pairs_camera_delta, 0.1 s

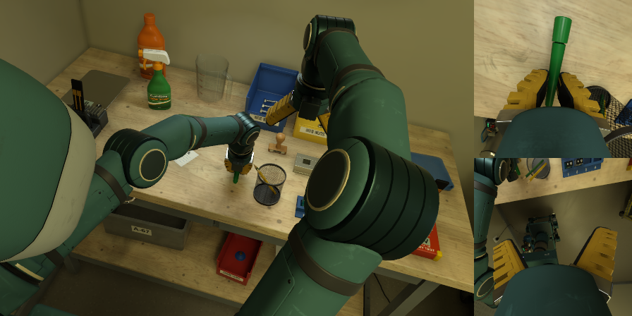R 129 -57 732, -11 69 71, 96 25 -10, 87. L 3 29 1106, -7 53 84, 98 18 -3, 11. Camera 851, 11 -69 -71

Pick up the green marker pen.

R: position x=+0 y=+0 z=+0 | L: position x=-6 y=-7 z=-9 grip=-6
